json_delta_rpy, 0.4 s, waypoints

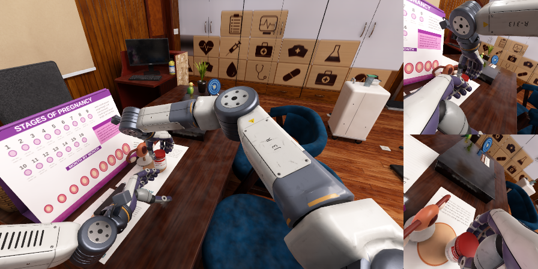R 710 -230 854, 0 0 -100, 50 -86 0, 42, tips 15 17 124, 21 74 126, 4 74 126, -12 66 122, -28 68 109. L 515 -161 885, 7 -87 -48, -98 4 -21, 84, tips 15 2 124, 21 -96 125, 4 -96 125, -13 -96 122, -28 -97 106. Head -34 32. Camera 125 -49 1313, 70 -47 -54, -55 -83 0

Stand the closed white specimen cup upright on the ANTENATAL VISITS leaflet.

{"right": {"position": {"x": 0.7, "y": -0.5, "z": -21.4}, "grip": 0.28, "thumb": {"thumb_x": 1.5, "thumb_y": 23.1, "thumb_z": -4.9}, "index": {"index_x": -1.0, "index_y": -14.2, "index_z": -3.1}, "middle": {"middle_x": 0.9, "middle_y": -9.2, "middle_z": -2.8}, "ring": {"ring_x": 0.0, "ring_y": -0.1, "ring_z": 0.0}, "little": {"little_x": 0.1, "little_y": -0.1, "little_z": 0.0}}, "left": {"position": {"x": -0.2, "y": -0.1, "z": 0.2}, "thumb": {"thumb_x": 0.1, "thumb_y": -0.1, "thumb_z": 0.0}, "index": {"index_x": 0.0, "index_y": 0.2, "index_z": 0.0}, "middle": {"middle_x": 0.0, "middle_y": -0.4, "middle_z": -0.2}, "ring": {"ring_x": 0.1, "ring_y": 0.7, "ring_z": -0.2}, "little": {"little_x": -0.3, "little_y": -0.4, "little_z": -0.3}}}
